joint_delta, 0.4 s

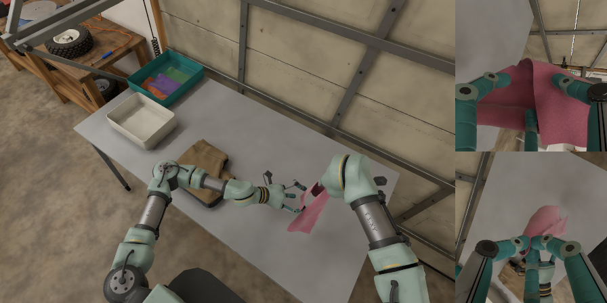R joints 137 16 -118 74 -91 91 22, 605 -101 1270, 42 0 -91, -91 0 -42, 0, tips 0 -9 145, 6 3 144, -5 4 144. L joints 82 33 -87 108 -156 42 71, 618 -28 1056, 63 -67 -39, 58 8 81, 62, tips 0 39 146, 34 -19 147, -34 -19 147. Torso joints 372. Base. Camera 139 -50 1959, 45 33 -83, 59 -81 0

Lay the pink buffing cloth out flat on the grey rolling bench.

Rt500505497i493496496m506495496 L526469496522465645532501t500500500i500500500m500500500 B500500500
